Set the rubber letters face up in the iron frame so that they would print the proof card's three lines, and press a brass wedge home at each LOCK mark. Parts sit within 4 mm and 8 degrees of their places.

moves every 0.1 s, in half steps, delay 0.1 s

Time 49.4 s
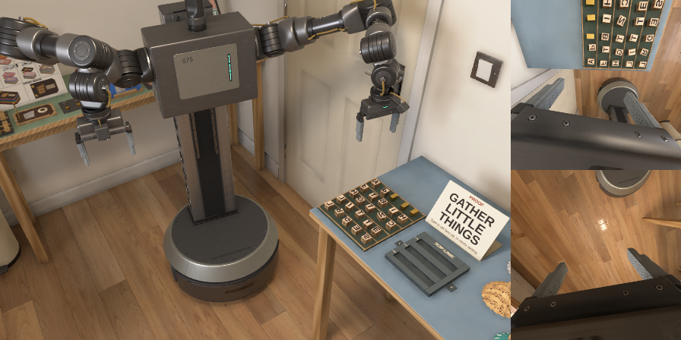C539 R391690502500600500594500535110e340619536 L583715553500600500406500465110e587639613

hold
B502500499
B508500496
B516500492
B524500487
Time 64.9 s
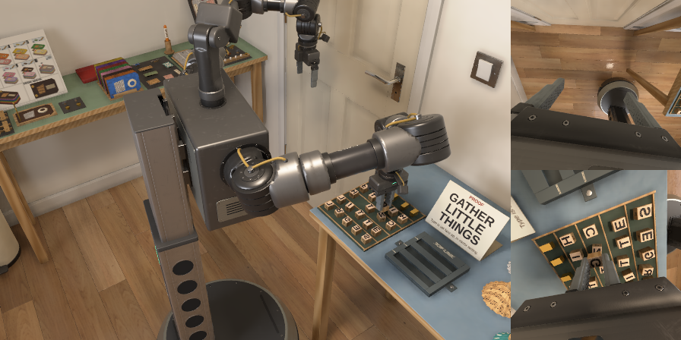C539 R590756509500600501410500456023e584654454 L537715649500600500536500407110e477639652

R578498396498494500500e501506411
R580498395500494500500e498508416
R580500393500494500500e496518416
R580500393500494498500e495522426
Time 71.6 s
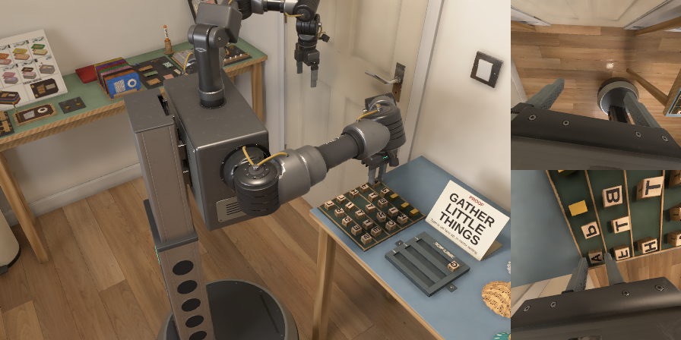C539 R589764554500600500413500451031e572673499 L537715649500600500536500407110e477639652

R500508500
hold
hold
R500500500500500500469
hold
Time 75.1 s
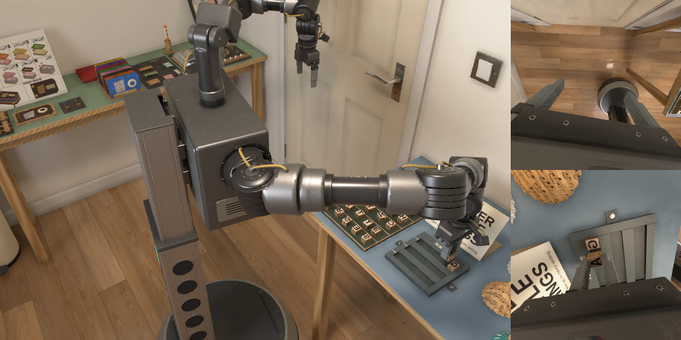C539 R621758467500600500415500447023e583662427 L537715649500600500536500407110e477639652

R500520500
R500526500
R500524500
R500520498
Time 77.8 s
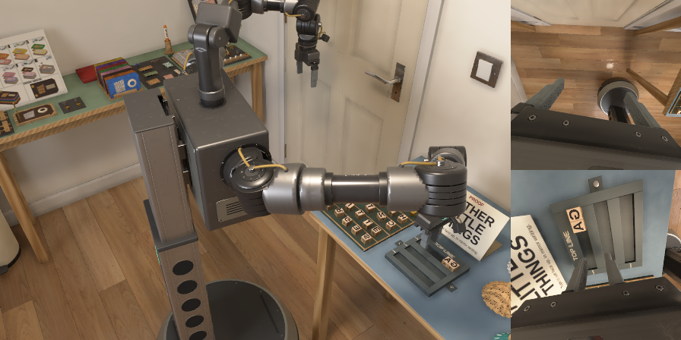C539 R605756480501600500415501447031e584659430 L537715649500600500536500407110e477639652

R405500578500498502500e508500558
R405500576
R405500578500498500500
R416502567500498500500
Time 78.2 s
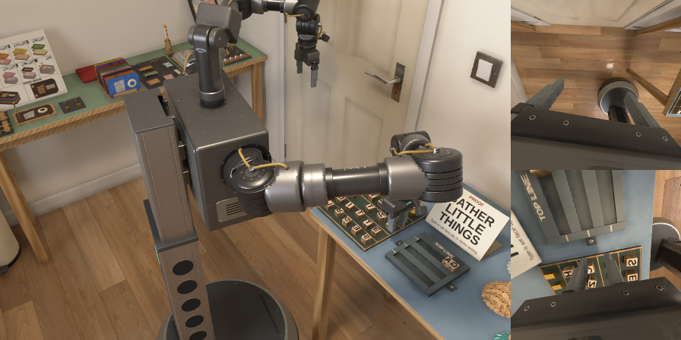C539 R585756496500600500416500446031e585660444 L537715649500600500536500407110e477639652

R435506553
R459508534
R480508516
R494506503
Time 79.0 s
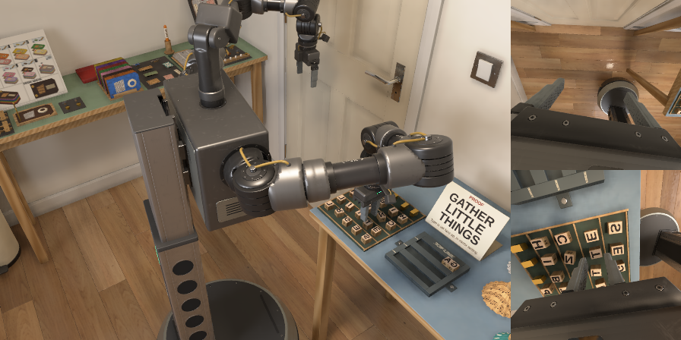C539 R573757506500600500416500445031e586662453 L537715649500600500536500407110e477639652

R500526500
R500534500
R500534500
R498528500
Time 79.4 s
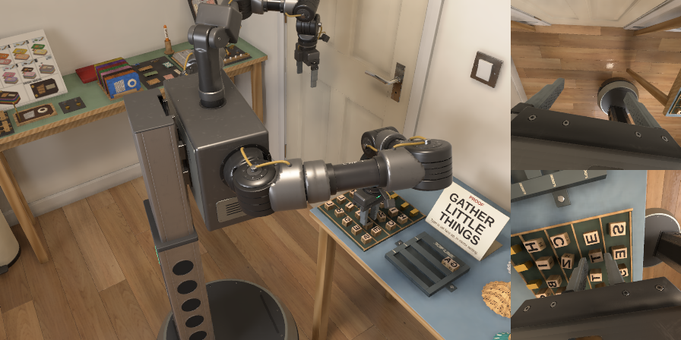C539 R573764506500600500417500444031e586666454 L537715649500600500536500407110e477639652

R500520500
hold
hold
hold
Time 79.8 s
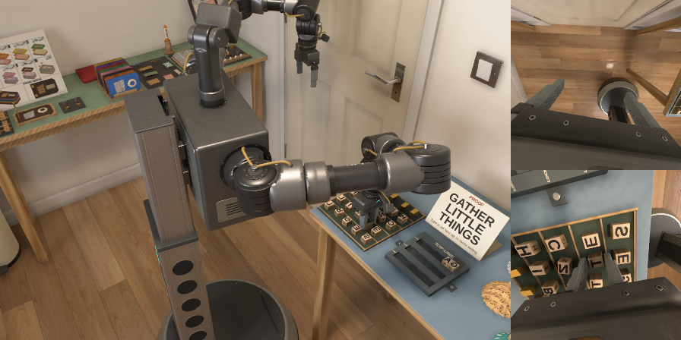C539 R573766506500600500417500444031e586668454 L537715649500600500536500407110e477639652

R498500500500500500469
hold
hold
hold
hold
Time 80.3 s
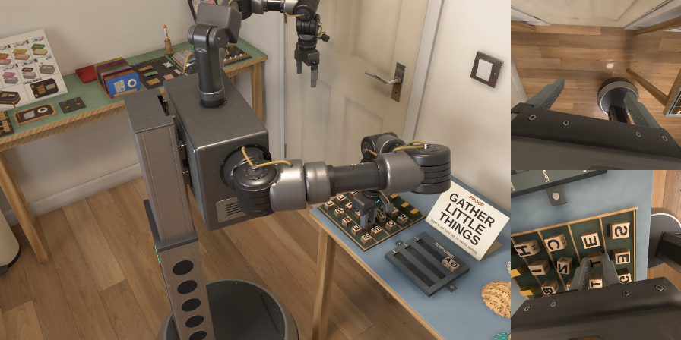C539 R573766506500600500417500444023e586669454 L537715649500600500536500407110e477639652

hold
R500498500
R500494500
R500482500
R500464498e498466496
R505454493
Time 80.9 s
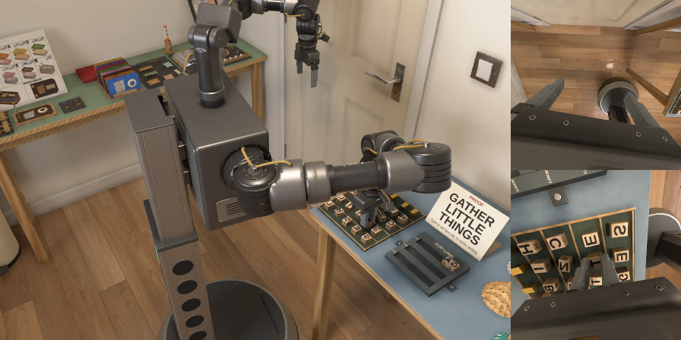C539 R573763506500600500417500444023e586665454 L537715649500600500536500407110e477639652

R517454488
R537468472
R563484451
R582496435500502502500
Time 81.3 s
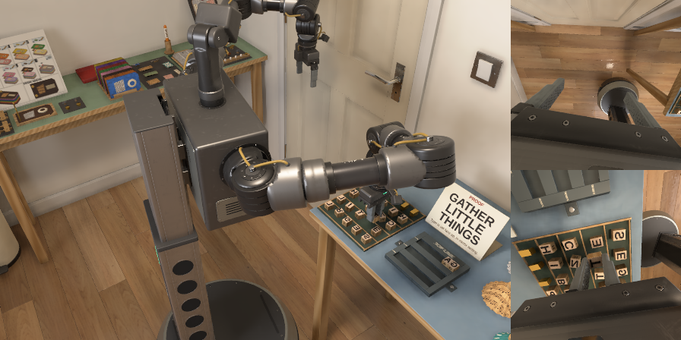C539 R580756501500600500417500444023e585660446 L537715649500600500536500407110e477639652

R591500428
R595500428500502500500e494498438
R595500428500502498500e493496448
R591500430500502498500e494498460
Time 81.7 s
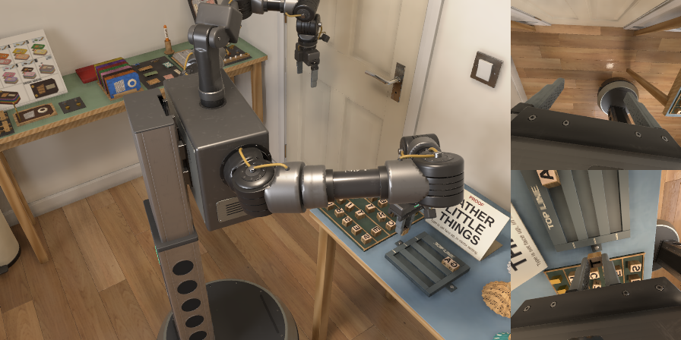C539 R600756486499600500416499446023e584660433 L537715649500600500536500407110e477639652

R591500428500502498500e495502470
R582502435500502498500e496502480
R565506451500502498500
R541508470
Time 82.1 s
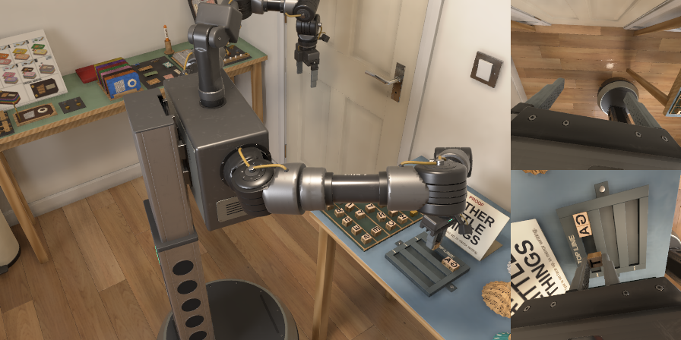C539 R616756473500600501415500447023e583660428 L537715649500600500536500407110e477639652

R521510486
R506508495
hold
hold
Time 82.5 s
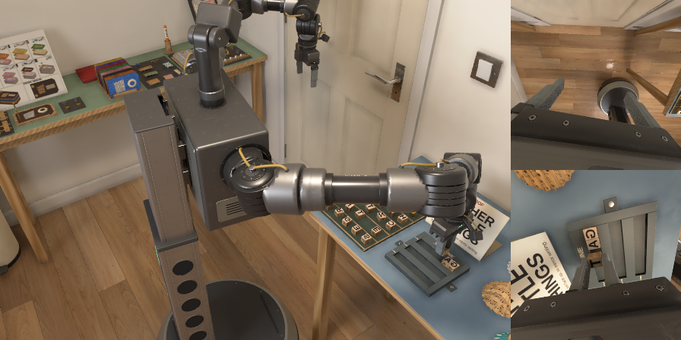C539 R619758471500600500415500447023e584662428 L537715649500600500536500407110e477639652

hold
R500510500
R500520500
R500526500
R500524500
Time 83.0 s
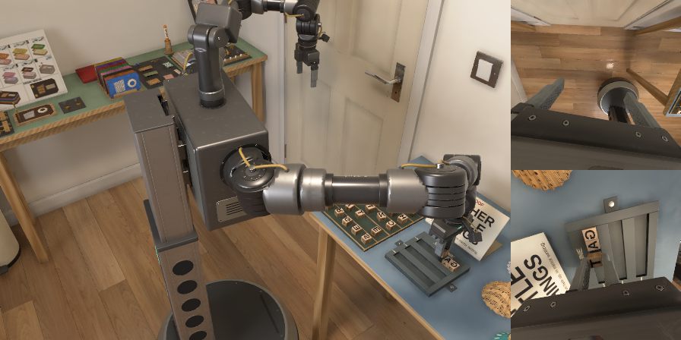C539 R619761471500600500415500447023e584664429 L537715649500600500536500407110e477639652

R500520498
R500516498
R500512498
R502508498
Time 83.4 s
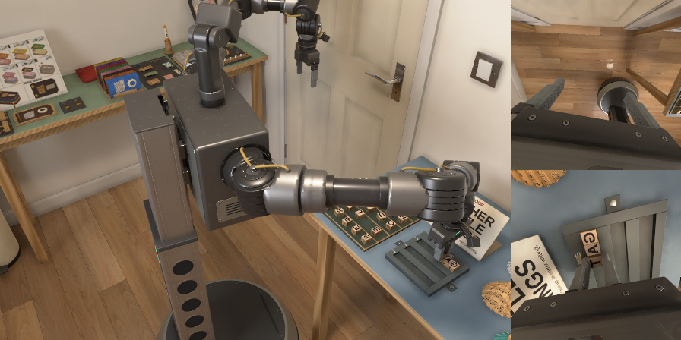C539 R619765471500600500415500447023e584666429 L537715649500600500536500407110e477639652

R502504498
hold
hold
R500500498500500500514
R500500498500500500508
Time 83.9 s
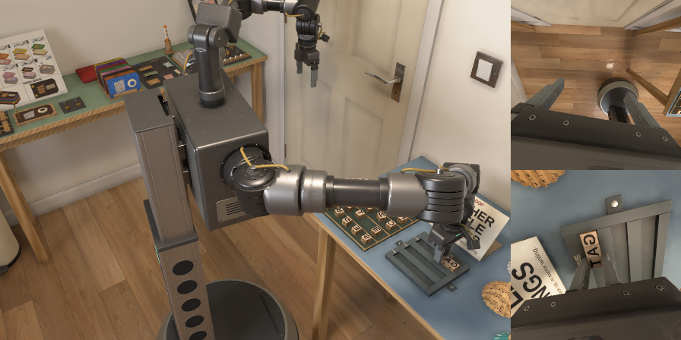C539 R619765470500600500415500447023e584667429 L537715649500600500536500407110e477639652

hold
hold
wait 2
R500498502
R500494500
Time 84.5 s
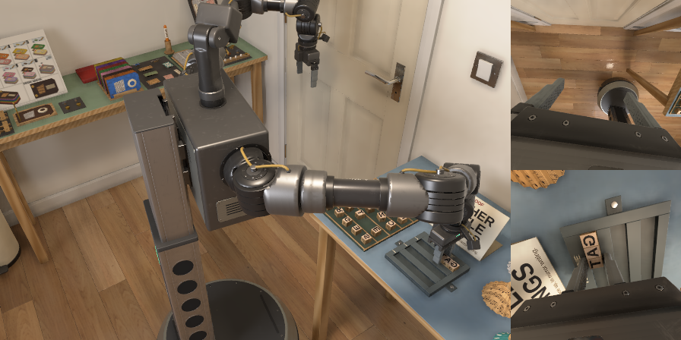C539 R619765470500600500415500447031e584667429 L537715649500600500536500407110e477639652

R500482500
R500464500
R495456513
R487458527
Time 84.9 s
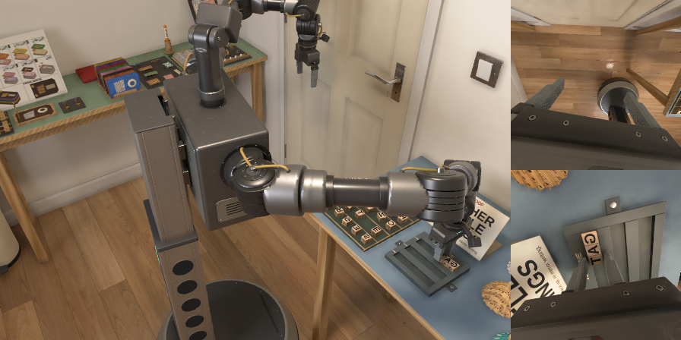C539 R619760470500600500415500447031e584663428 L537715649500600500536500407110e477639652

R475472553
R465486576500502500500e507488550
R459498593e509494565
R458500599
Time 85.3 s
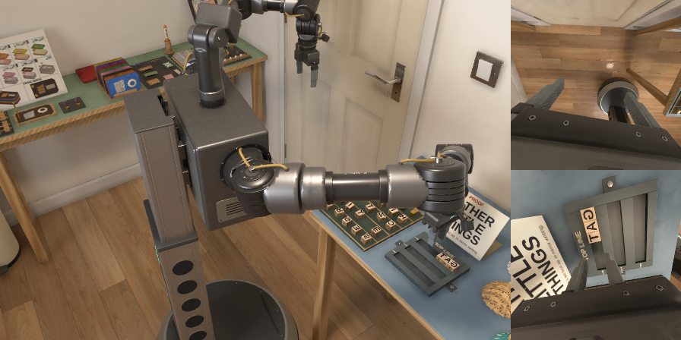C539 R614756483500600500415500448031e585660437 L537715649500600500536500407110e477639652

R456500599
R456500599500502502500
R460502586
R471506567
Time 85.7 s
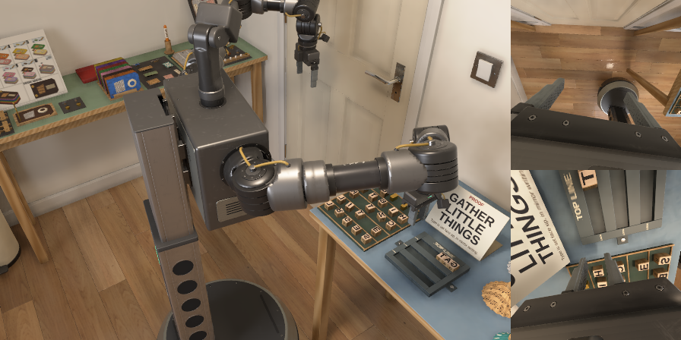C539 R605756503500600500414500448031e586662452 L537715649500600500536500407110e477639652

R480508544
R490508519
R496506504
hold
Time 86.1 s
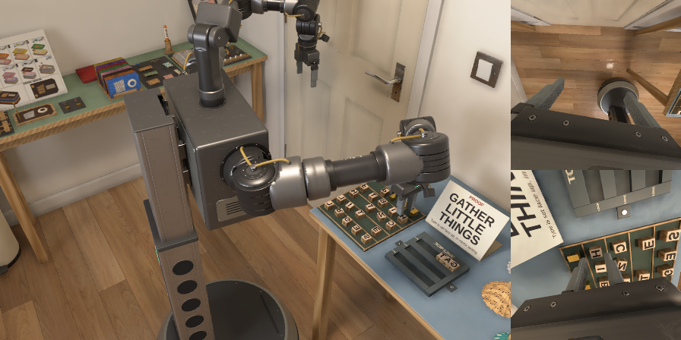C539 R601757511499600500414500448031e585663458 L537715649500600500536500407110e477639652

hold
hold
R500510500
R500524500500498498500
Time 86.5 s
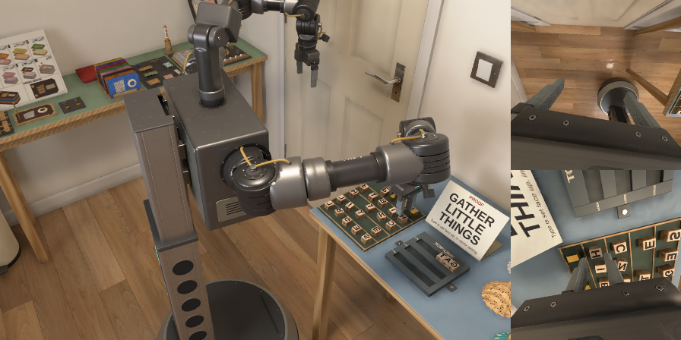C539 R601758511500600500414500448031e586664457 L537715649500600500536500407110e477639652

R500536500
R500536500500498500500e501516506
R500528498
R500516500
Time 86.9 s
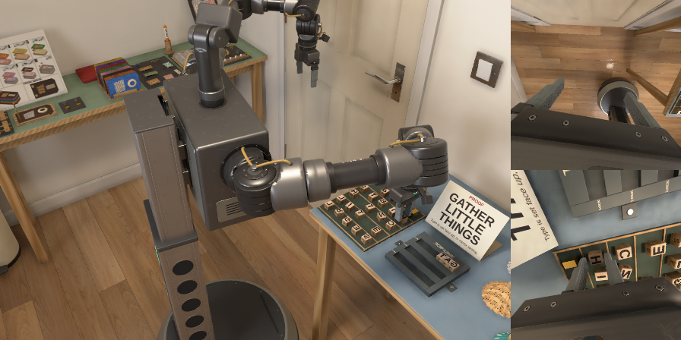C539 R601765511500600500415500447031e586668459 L537715649500600500536500407110e477639652

R500508500
hold
hold
hold
R500500500500500500469
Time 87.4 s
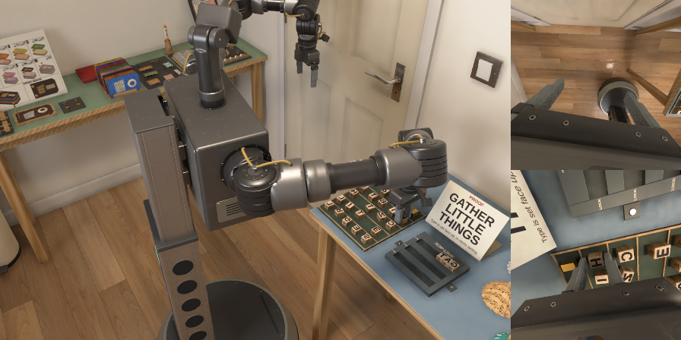C539 R601766511500600500415500447031e586668459 L537715649500600500536500407110e477639652

hold
hold
hold
R500498498
R500496498
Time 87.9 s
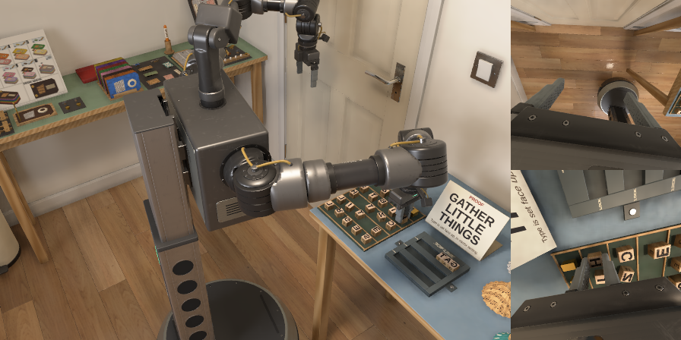C539 R601766511500600500415500447023e586668459 L537715649500600500536500407110e477639652

R500482500
R500464500
R503452492
R508454477
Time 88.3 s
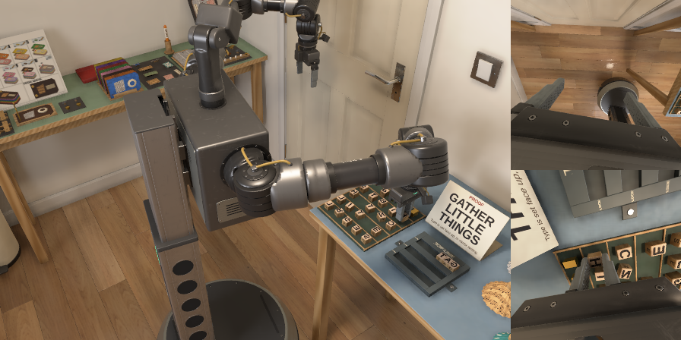C539 R602761511500600500415500447023e586664457 L537715649500600500536500407110e477639652

R521468450
R536484416
R547496389
R552500376e495490408
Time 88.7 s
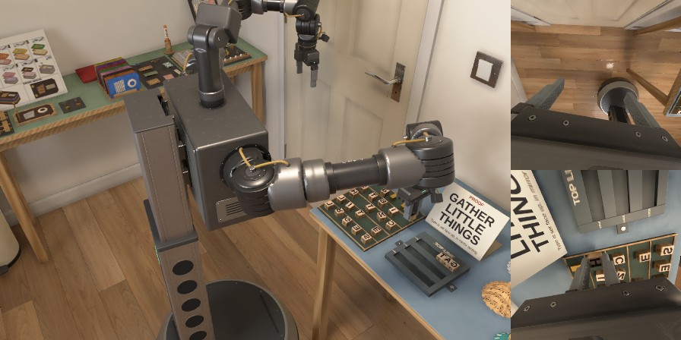C539 R607755498500600500415500447023e586661444 L537715649500600500536500407110e477639652

R545504387
R535506412
R523510445
R512510475
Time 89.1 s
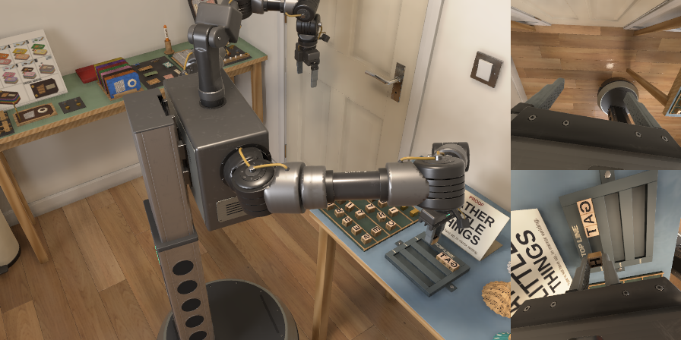C539 R615756477500600501415500447023e584661431 L537715649500600500536500407110e477639652

R503508492
hold
R500500500
hold
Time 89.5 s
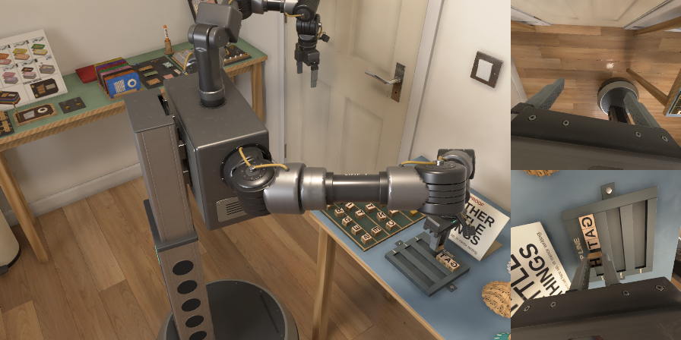C539 R616758475500600500415500447023e584662430 L537715649500600500536500407110e477639652

hold
R500510500
R500518500
R500524498
R500524500
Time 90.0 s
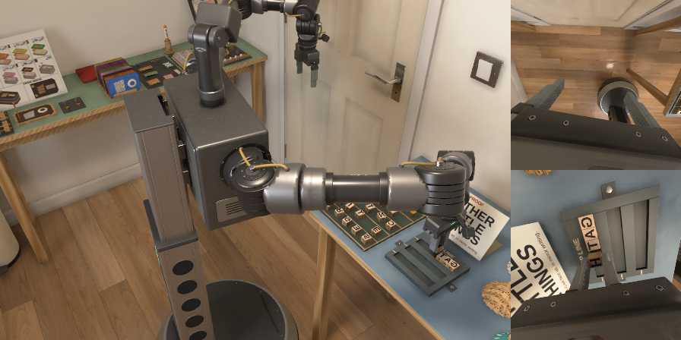C539 R616760475500600500415500447023e584664431 L537715649500600500536500407110e477639652

R500522500
R500518500
R502512498
R502508496
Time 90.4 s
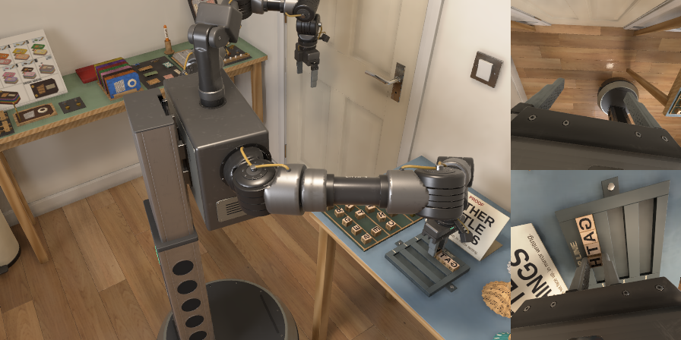C539 R616765475500600500415500447023e585666431 L537715649500600500536500407110e477639652

hold
hold
hold
R502500498500500500515
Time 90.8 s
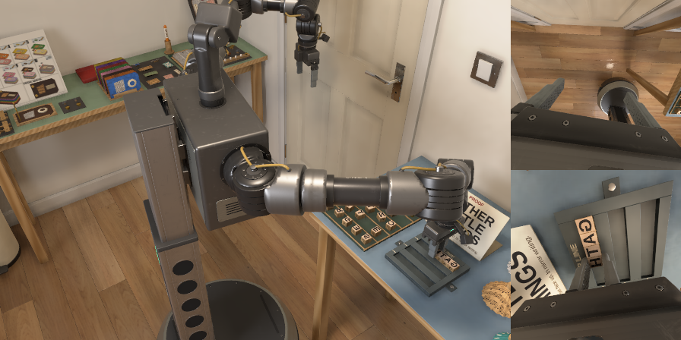C539 R616765475500600500415500447023e585667431 L537715649500600500536500407110e477639652

R502500498500500500508
hold
hold
hold
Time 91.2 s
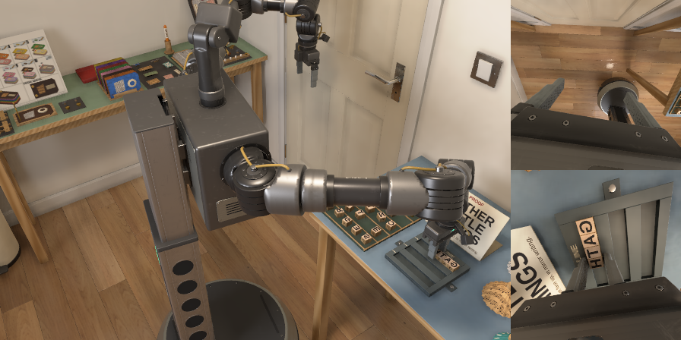C539 R617765474500600500415500447031e585667431 L537715649500600500536500407110e477639652

R498500502
R498498502
R500494500
R500482500
R498466500
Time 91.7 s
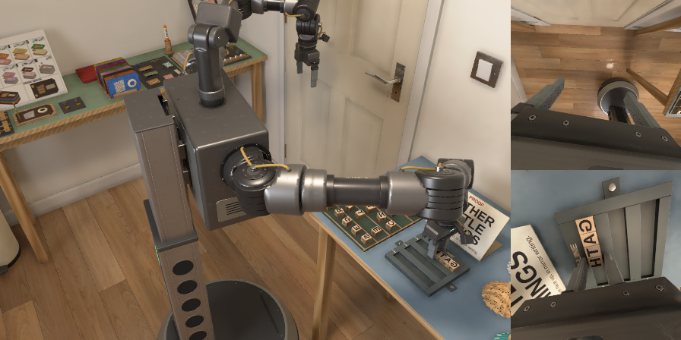C539 R617765475500600500415500447031e585666431 L537715649500600500536500407110e477639652

R488456505
R471458513
R444470526e496474498
R419486538e498484504
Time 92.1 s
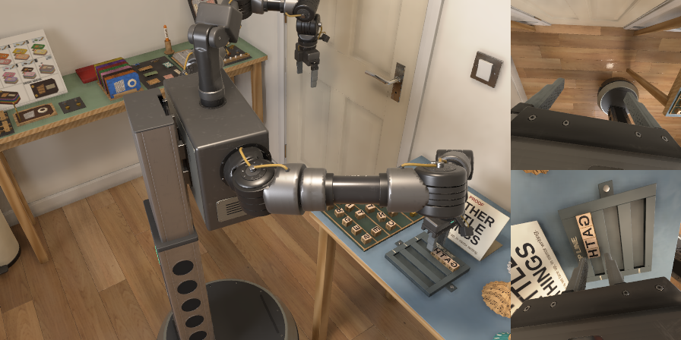C539 R613756476500600500415500447031e584660429 L537715649500600500536500407110e477639652

R404496548e501494512
R399502550500502502500e504500522
R396502549
R396500549
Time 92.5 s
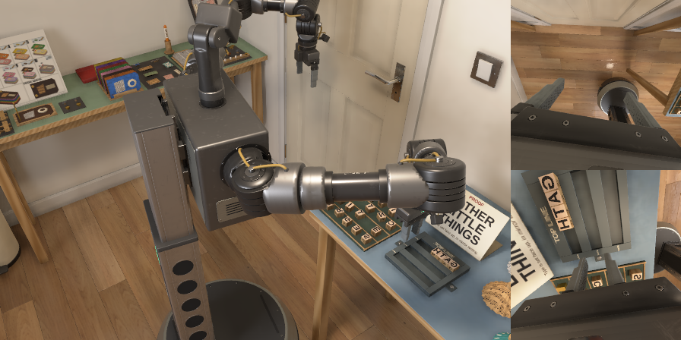C539 R593756486500600500415500448031e584660433 L537715649500600500536500407110e477639652

R395500551
R397500551500502500500
R410502543
R427506534e502502558
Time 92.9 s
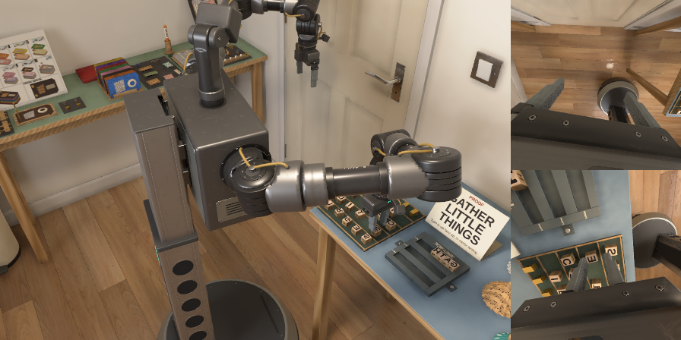C539 R572756496501600500414501449031e586661445 L537715649500600500536500407110e477639652

R454508521
R479508510
R494506503
hold
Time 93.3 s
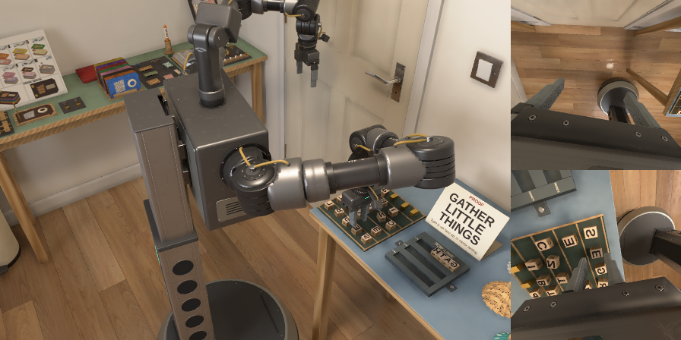C539 R564757500500600500414500449031e586661451 L537715649500600500536500407110e477639652

hold
R498500500
hold
R500508500
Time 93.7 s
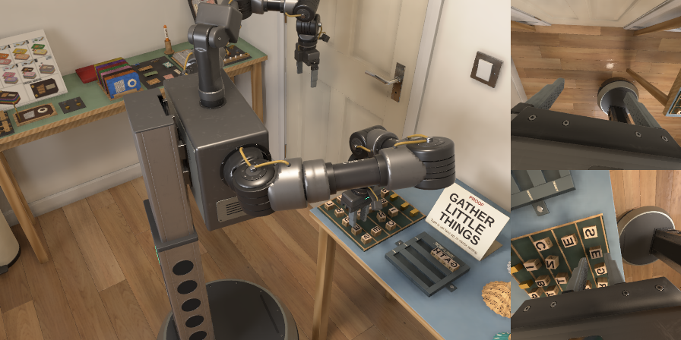C539 R564757500500600500414500449031e586661451 L537715649500600500536500407110e477639652

R500518500
R500530500
R500536500
R500532500
